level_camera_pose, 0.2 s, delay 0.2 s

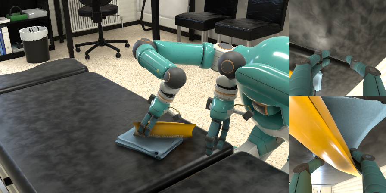R -20 636 1145, -43 89 17, -44 -4 -90, 37, tips 0 -31 145, 12 18 146, -12 27 146. L 166 542 867, -18 98 -8, -47 -16 -87, 39, tips 0 29 146, 12 -27 147, -12 -27 147. Camera 693, -2 40 91, 100 4 0
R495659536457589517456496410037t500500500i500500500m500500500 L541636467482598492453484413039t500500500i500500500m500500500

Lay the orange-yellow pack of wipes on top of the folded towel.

R495655536464592516456498410021t500512498i500487496m500493499 L541636467481598492453484413040
